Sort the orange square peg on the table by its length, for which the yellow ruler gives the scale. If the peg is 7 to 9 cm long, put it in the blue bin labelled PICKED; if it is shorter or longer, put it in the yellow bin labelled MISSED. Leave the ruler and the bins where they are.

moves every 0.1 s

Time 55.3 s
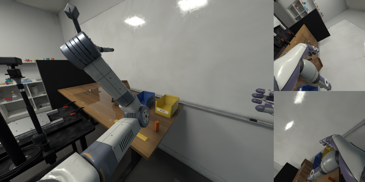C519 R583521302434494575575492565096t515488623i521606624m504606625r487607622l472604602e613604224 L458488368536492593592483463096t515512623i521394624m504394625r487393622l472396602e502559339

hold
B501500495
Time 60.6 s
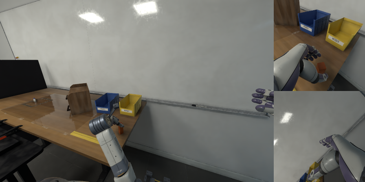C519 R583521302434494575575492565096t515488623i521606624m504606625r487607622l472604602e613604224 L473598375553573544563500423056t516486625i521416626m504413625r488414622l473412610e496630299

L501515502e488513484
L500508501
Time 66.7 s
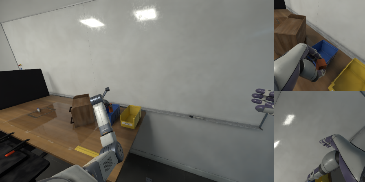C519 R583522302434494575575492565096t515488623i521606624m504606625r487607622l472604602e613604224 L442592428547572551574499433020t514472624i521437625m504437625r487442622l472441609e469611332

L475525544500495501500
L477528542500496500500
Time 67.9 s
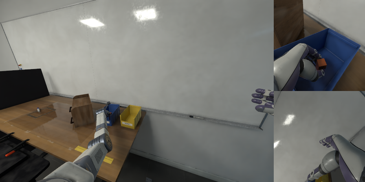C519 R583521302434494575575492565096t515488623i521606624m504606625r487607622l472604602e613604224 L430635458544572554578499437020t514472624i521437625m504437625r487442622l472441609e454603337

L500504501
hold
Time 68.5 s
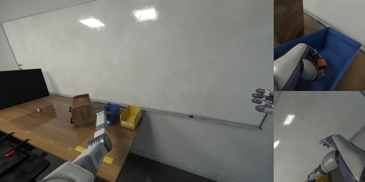C519 R583521302434494575575492565096t515488623i521606624m504606625r487607622l472604602e613604224 L430636458543572554578500438020t514472624i521437626m504437625r487442622l472441609e454603337

L501498500t500502500i500498500m500498500r500498500l500498500
L500497500t500504500i500496500m500496500r500495500l500495500
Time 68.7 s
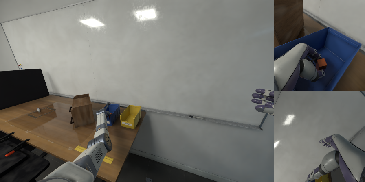C519 R583521302434494575575492565096t515488623i521606624m504606625r487607622l472604602e613604224 L430636458543572554578500438023t515474624i521436626m504436625r487442622l472441609e454603337

L500494499t500509500i500488500m500489500r500483500l500486500
L498488498t500514500i500483500m500484500l500480500
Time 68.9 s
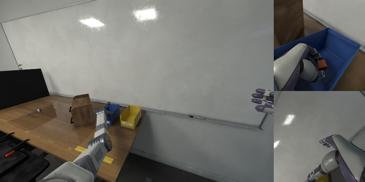C519 R583521302434494575575492565096t515488623i521606624m504606625r487607622l472604602e613604224 L430635458543572554578500438030t515477624i521432626m504432625r487436622l472435609e454603337

L498478496t500510500i500487500r501488500
L497468493t500505500i500494499m500493500r500491500l500490500
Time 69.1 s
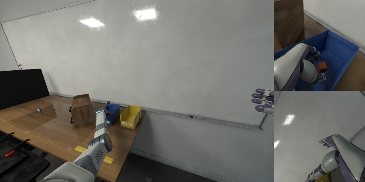C519 R583521302434494575575492565096t515488623i521606624m504606625r487607622l472604602e613604224 L430631457543572554578500438050t515486624i521421626m504421625r487426622l472421610e455603337

L497458487
L498453481
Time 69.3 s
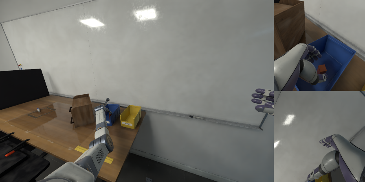C519 R583521302434494575575492565096t515488623i521606624m504606625r487607622l472604602e613604224 L429623455543572554578500438052t514487624i521420625m504420625r487421622l472418610e456604337

L500452474
L503455469500500500500
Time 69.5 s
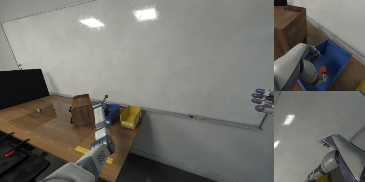C519 R583521302434494575575492565096t515488623i521606624m504606625r487607622l472604602e613604224 L429613450543572554578500438052t515487624i521420625m504420625r487420622l472418610e458606336

L505460464
L506464462
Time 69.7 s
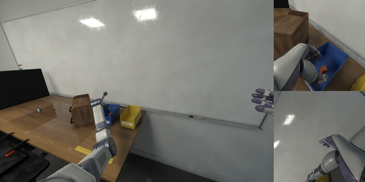C519 R583521302434494575575492565096t515488623i521606624m504606625r487607622l472604602e613604224 L430607445543572554578500438052t515487624i521420625m504420625r487420622l472418610e461608335

L505471468
L503479476
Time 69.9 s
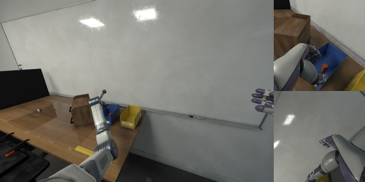C519 R583521302434494575575492565096t515488623i521606624m504606625r487607622l472604602e613604224 L431598436543572555579500438052t515487624i521420625m504420625r487420622l472418610e463610333

L502489487
hold
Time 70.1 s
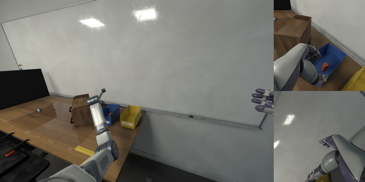C518 R583521302434494575575492565096t515488623i521606624m504606625r487607622l472604602e613604224 L431596433543572554579500438052t515487624i521420625m504420625r487420622l472418610e464610333

hold
hold
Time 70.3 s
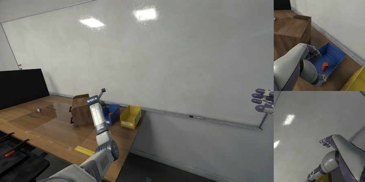C519 R583521302434494575575492565096t515488623i521606624m504606625r487607622l472604602e613604224 L431596433543572554578500438052t515487624i521420625m504420625r487420622l472418610e464610333

hold
hold
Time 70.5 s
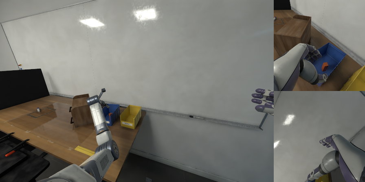C519 R583521302434494575575492565096t515488623i521606624m504606625r487607622l472604602e613604224 L431596433543572554578500438052t515487624i521420625m504420625r487420622l472418610e464610333

hold
hold
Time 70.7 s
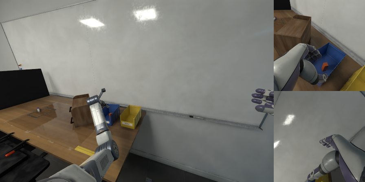C519 R583521302434494575575492565096t515488623i521606624m504606625r487607622l472604602e613604224 L431595433543572554578500438052t515487624i521420625m504420625r487420622l472418610e464610333

hold
hold
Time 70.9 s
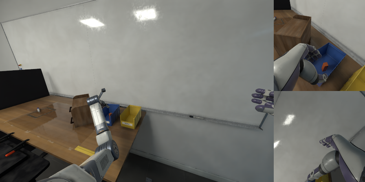C519 R583521302434494575575492565096t515488623i521606624m504606625r487607622l472604602e613604224 L431596433543572554578500438052t515487624i521420625m504420625r487420622l472418610e464610333

hold
hold
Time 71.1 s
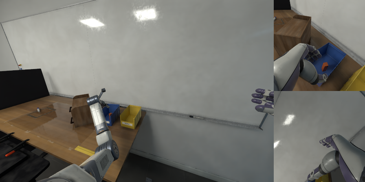C519 R583521302434494575575492565096t515488623i521606624m504606625r487607622l472604602e613604224 L431596433543572554578500438052t515487624i521420625m504420625r487420622l472418610e464610333

done
